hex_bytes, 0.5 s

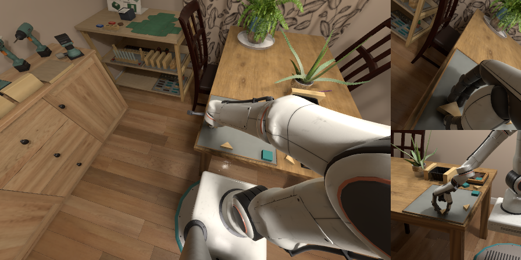R 101 636 438, 0 100 0, 29 0 96, 27, tips 22 43 177, 34 89 178, 9 92 178, -14 57 93, -30 55 84. Base. Camera 668, 0 85 52, 100 0 0

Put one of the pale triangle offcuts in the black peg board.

7FC80A77A800800800F368048607ED7F97B27F48007D07FA8017FE7F47FE8067F3800800800
